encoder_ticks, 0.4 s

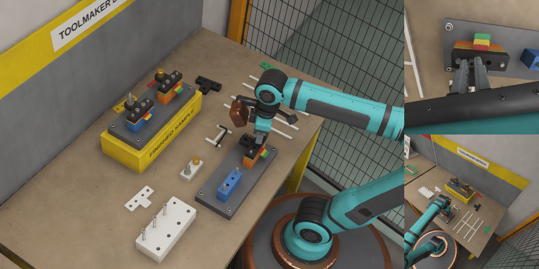R joints -1 -33 126 1 87 -10, 326 8 110, 0 1 -100, -20 98 1, 11. Camera 147 1043 1292, 22 -62 -76, -91 -41 7
2034,1673,3477,2055,3040,1929,11

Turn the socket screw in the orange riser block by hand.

2032,1671,3477,2052,3039,2396,7
